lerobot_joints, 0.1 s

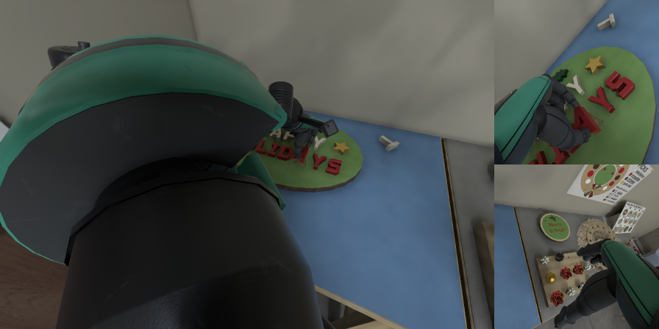R joints 119 14 -78 99 -101 100 -98, 425 67 382, 0 0 -100, 100 0 0, 96, tips 15 -12 123, 21 106 124, 4 106 125, -13 107 122, -28 104 102. L joints 98 120 -114 139 39 -56 64, 319 435 74, 1 -1 -100, -88 -48 0, 23, tips 15 -20 124, 15 -70 125, 7 -45 63, -10 -43 56, -22 -41 51. Torso joints 288. Base. Head 71 47. Camera 60 75 501, 16 64 -75, 94 -33 -8
{"right_j1.pos": 118.6, "right_j2.pos": 14.3, "right_j3.pos": -78.3, "right_j4.pos": 99.1, "right_j5.pos": -101.2, "right_j6.pos": 100.2, "right_j7.pos": -97.6, "right_grip.pos": 100, "right_thumb_x.pos": 14.9, "right_thumb_y.pos": -12.0, "right_thumb_z.pos": 123.1, "right_index_x.pos": 21.1, "right_index_y.pos": 105.6, "right_index_z.pos": 124.2, "right_middle_x.pos": 3.9, "right_middle_y.pos": 106.2, "right_middle_z.pos": 125.3, "right_ring_x.pos": -12.5, "right_ring_y.pos": 106.7, "right_ring_z.pos": 121.6, "right_little_x.pos": -28.2, "right_little_y.pos": 104.3, "right_little_z.pos": 102.2, "left_j1.pos": 98.0, "left_j2.pos": 119.7, "left_j3.pos": -114.4, "left_j4.pos": 138.6, "left_j5.pos": 38.9, "left_j6.pos": -56.0, "left_j7.pos": 64.1, "left_grip.pos": 24, "left_thumb_x.pos": 15.1, "left_thumb_y.pos": -19.9, "left_thumb_z.pos": 124.5, "left_index_x.pos": 14.8, "left_index_y.pos": -69.7, "left_index_z.pos": 125.2, "left_middle_x.pos": 6.6, "left_middle_y.pos": -45.3, "left_middle_z.pos": 62.8, "left_ring_x.pos": -9.9, "left_ring_y.pos": -43.4, "left_ring_z.pos": 55.7, "left_little_x.pos": -21.7, "left_little_y.pos": -41.1, "left_little_z.pos": 50.7, "t1.pos": 288.3, "forward.pos": 0.0, "left.pos": 0.0, "turn_left.pos": 0.0, "pan.pos": 71.0, "tilt.pos": 47.1}

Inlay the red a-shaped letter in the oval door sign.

{"right_j1.pos": 118.7, "right_j2.pos": 14.3, "right_j3.pos": -78.2, "right_j4.pos": 99.2, "right_j5.pos": -101.1, "right_j6.pos": 100.3, "right_j7.pos": -97.6, "right_grip.pos": 100, "right_thumb_x.pos": 14.9, "right_thumb_y.pos": -11.9, "right_thumb_z.pos": 123.1, "right_index_x.pos": 21.1, "right_index_y.pos": 105.6, "right_index_z.pos": 124.2, "right_middle_x.pos": 3.9, "right_middle_y.pos": 106.2, "right_middle_z.pos": 125.3, "right_ring_x.pos": -12.6, "right_ring_y.pos": 106.7, "right_ring_z.pos": 121.6, "right_little_x.pos": -28.2, "right_little_y.pos": 104.3, "right_little_z.pos": 102.2, "left_j1.pos": 100.3, "left_j2.pos": 114.7, "left_j3.pos": -116.9, "left_j4.pos": 137.2, "left_j5.pos": 34.4, "left_j6.pos": -66.3, "left_j7.pos": 79.6, "left_grip.pos": 8, "left_thumb_x.pos": 16.0, "left_thumb_y.pos": -33.8, "left_thumb_z.pos": 122.2, "left_index_x.pos": 16.9, "left_index_y.pos": -56.8, "left_index_z.pos": 121.7, "left_middle_x.pos": 6.6, "left_middle_y.pos": -44.6, "left_middle_z.pos": 62.5, "left_ring_x.pos": -10.0, "left_ring_y.pos": -43.6, "left_ring_z.pos": 55.6, "left_little_x.pos": -20.9, "left_little_y.pos": -40.3, "left_little_z.pos": 51.4, "t1.pos": 287.4, "forward.pos": 0.0, "left.pos": 0.0, "turn_left.pos": 0.0, "pan.pos": 70.9, "tilt.pos": 47.0}
